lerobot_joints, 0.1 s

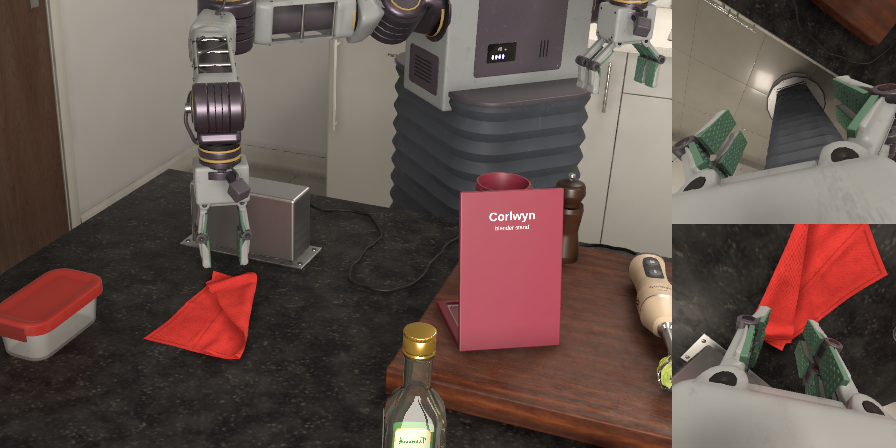R joints 43 92 -48 78 93 -84 -3, 450 -739 84, 2 0 -100, -19 -98 -1, 44. L joints 128 25 -105 109 -57 82 -103, 430 -7 270, 0 0 -100, 0 -100 0, 112. Torso joints 380. Camera 1790 -1124 761, -84 36 -41, 39 92 2
{"right_j1.pos": 42.6, "right_j2.pos": 92.3, "right_j3.pos": -48.0, "right_j4.pos": 77.8, "right_j5.pos": 93.2, "right_j6.pos": -83.8, "right_j7.pos": -2.8, "right_grip.pos": 39, "left_j1.pos": 127.9, "left_j2.pos": 25.1, "left_j3.pos": -105.4, "left_j4.pos": 108.8, "left_j5.pos": -57.1, "left_j6.pos": 81.9, "left_j7.pos": -103.3, "left_grip.pos": 100, "t1.pos": 380.5}

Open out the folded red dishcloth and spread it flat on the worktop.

{"right_j1.pos": 42.0, "right_j2.pos": 89.6, "right_j3.pos": -48.0, "right_j4.pos": 74.4, "right_j5.pos": 91.3, "right_j6.pos": -83.8, "right_j7.pos": -11.6, "right_grip.pos": 35, "left_j1.pos": 127.9, "left_j2.pos": 25.2, "left_j3.pos": -105.3, "left_j4.pos": 108.9, "left_j5.pos": -57.0, "left_j6.pos": 81.9, "left_j7.pos": -103.3, "left_grip.pos": 100, "t1.pos": 380.5}
